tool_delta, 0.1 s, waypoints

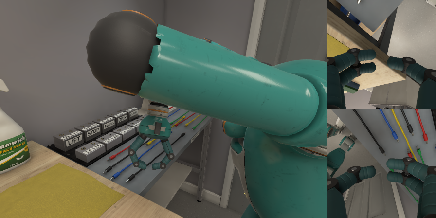R 74 251 765, 9 99 13, -48 -7 88, 16, tips 0 -17 129, 12 16 130, -12 16 130. L -31 323 421, -13 92 -37, 97 19 13, 16, tips 0 17 130, 12 -16 130, -12 -16 130. Base. Camera 1262, 1 33 94, 100 -3 0

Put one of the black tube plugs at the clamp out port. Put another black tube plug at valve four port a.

R510499512490493484500t500501499i500500500m500500500 L499500499500500500499t500500500i500499500m500499500 B500500500
